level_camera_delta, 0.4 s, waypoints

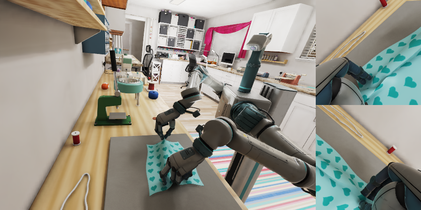R 66 368 541, 0 100 0, -97 0 -24, 1, tips 17 37 120, 25 53 120, 6 53 122, -8 29 64, -17 31 57. L 107 403 353, 1 100 -1, 97 -1 23, 64, tips 15 -8 122, 23 -87 123, 6 -87 123, -9 -31 77, -18 -33 69. Camera 431, 4 37 93, 99 -11 0

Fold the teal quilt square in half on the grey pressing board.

R500501500499500500499t500515494i497491496m499492496r500500499l500500501 L500500502501500500499t500499500i500501500m500499500r500500501l500499500
